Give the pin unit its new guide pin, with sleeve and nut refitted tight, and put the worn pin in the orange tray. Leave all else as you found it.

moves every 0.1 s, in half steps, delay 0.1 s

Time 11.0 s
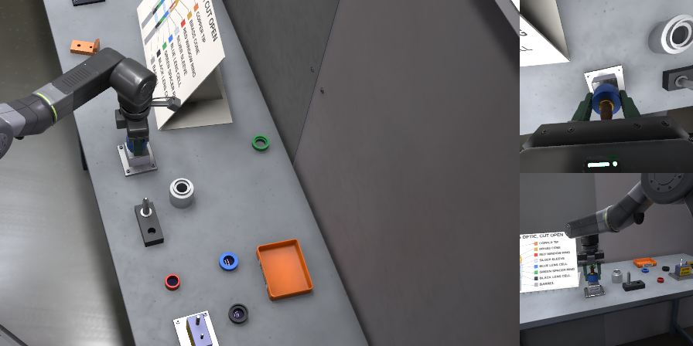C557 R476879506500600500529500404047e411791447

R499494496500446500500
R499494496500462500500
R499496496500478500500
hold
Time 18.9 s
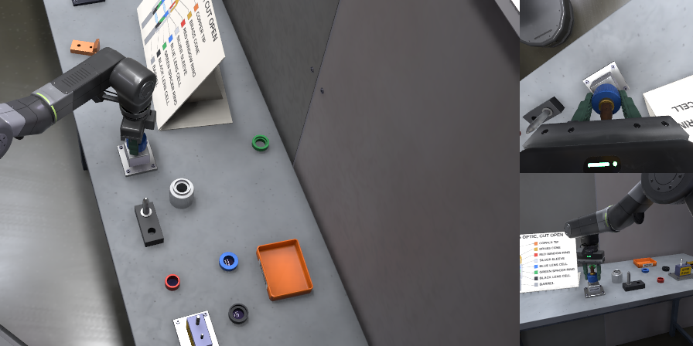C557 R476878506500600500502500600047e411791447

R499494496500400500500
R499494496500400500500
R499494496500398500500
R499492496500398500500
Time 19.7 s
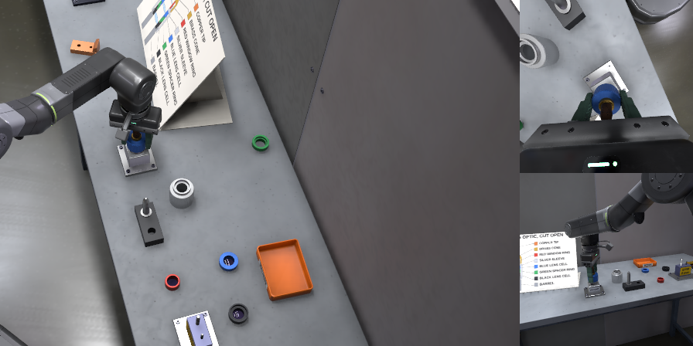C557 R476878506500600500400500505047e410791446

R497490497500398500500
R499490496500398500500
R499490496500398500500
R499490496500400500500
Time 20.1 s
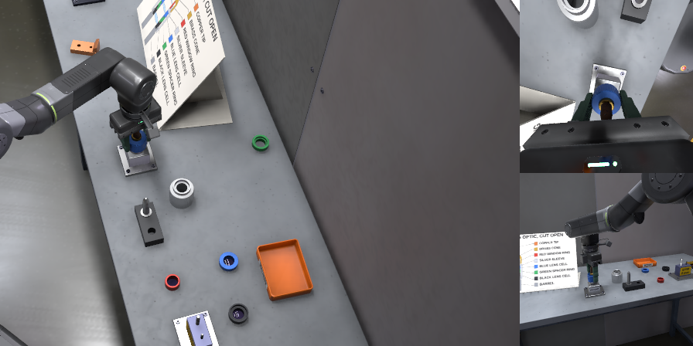C557 R476878506500600500425500433047e410791446

R499490496500400500500
R499490496500398500500
R499490496500398500500
R497490497500400500500
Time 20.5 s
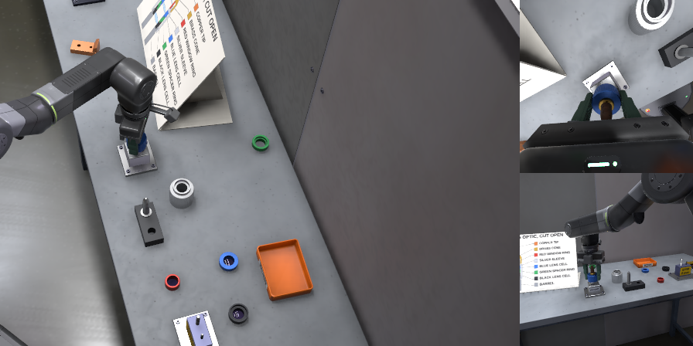C557 R476878506500600500493500400047e410791446

R499490496500412500500
R499490496500428500500
R499490496500446500500
R497490494500462500500
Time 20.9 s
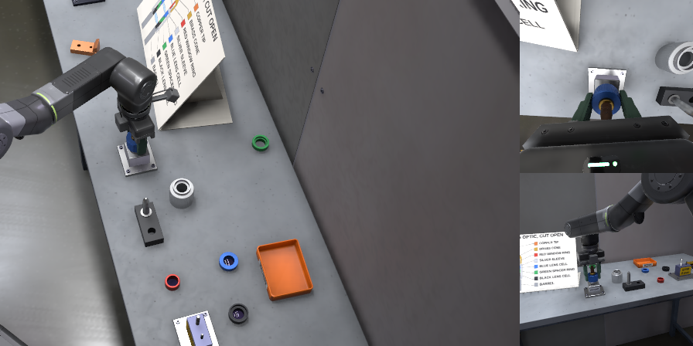C557 R476878506500600500555500416047e410791446

R497490494500480500500
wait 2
R499490496500500500517
R499492496
hold
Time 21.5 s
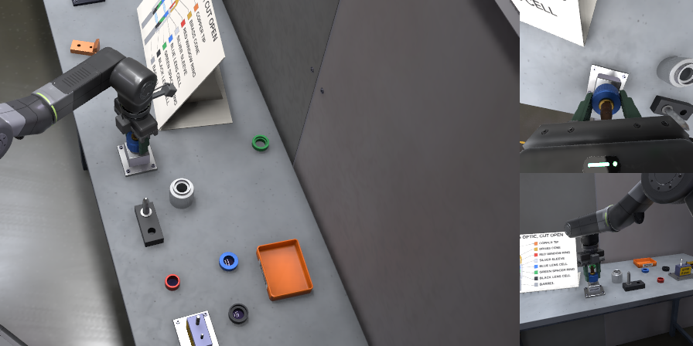C557 R476878506500600500563500422047e410791446

R497494494
hold
R499500499500504500500
R499500501500524500500
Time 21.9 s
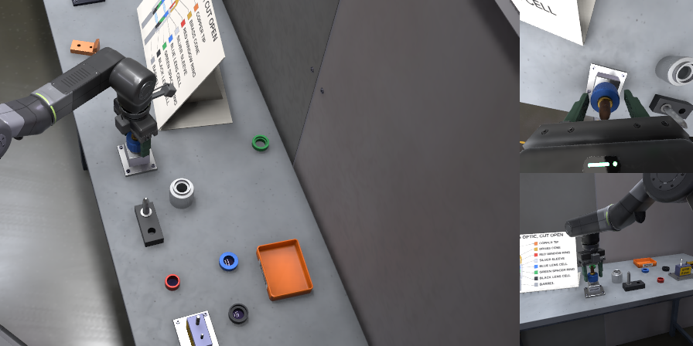C557 R476877506500600500562500422064e410791446

R497498500500548500500
R499496499500576500500
R500498497500598500500
R500498497500606500500
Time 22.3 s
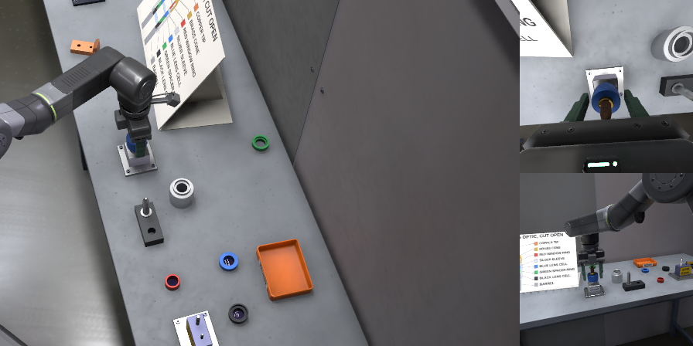C557 R476877506500600500523500403064e410791446

R500498500500608500500
R500498500500610500500
R499500499500610500500
R499500496500608500500
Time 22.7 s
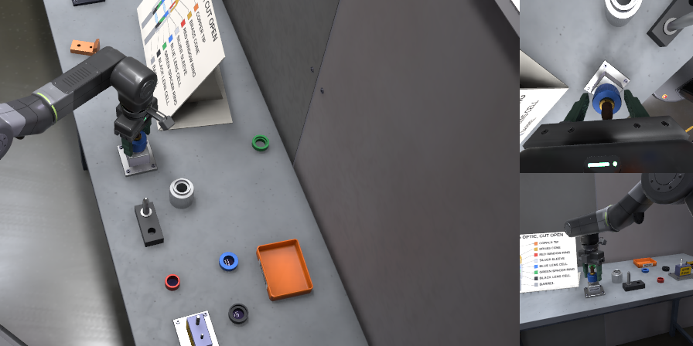C557 R476878506500600500444500417064e411792447

R497498497500608500500
R497498497500608500500
R497498497500608500500
R500498497500610500500
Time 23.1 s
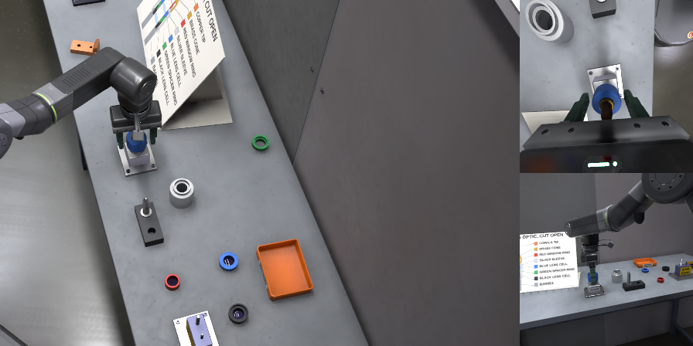C557 R476878506500600500401500485064e411791447

R500496497500610500500
R499498499500608500500
R497498497500608500500
R497498497500608500500
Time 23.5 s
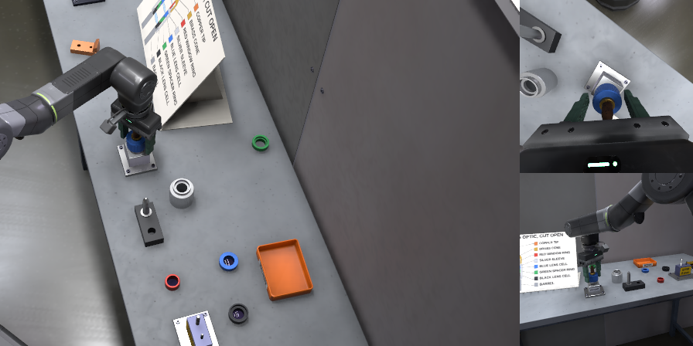C557 R476878506500600500422500563064e411791447

R497498497500610500500
R499498499500610500500
R499498499500608500500
R499498499500608500500
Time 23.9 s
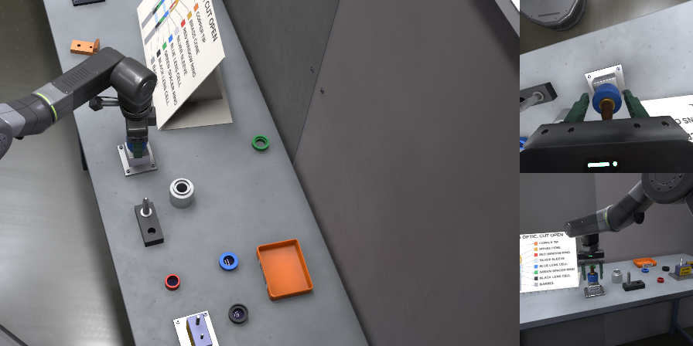C557 R476878506500600499494501600064e411791447

R497498497501608499500
R499498499501608499500
R499496499500610500500
R499498499500610500500
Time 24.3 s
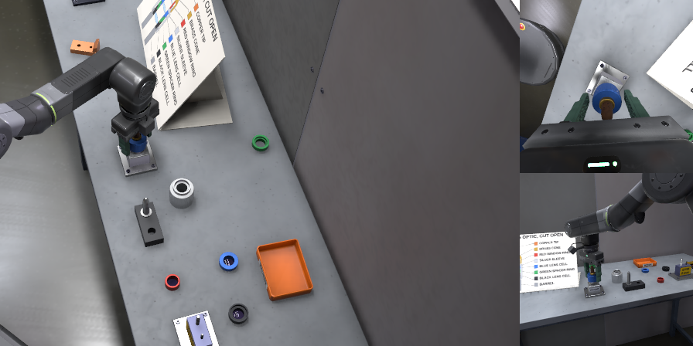C557 R476878506500600500569500572064e410791446

R497498500500608500500
R497498497500608500500
R497498497500606500500
R497496497501586499500
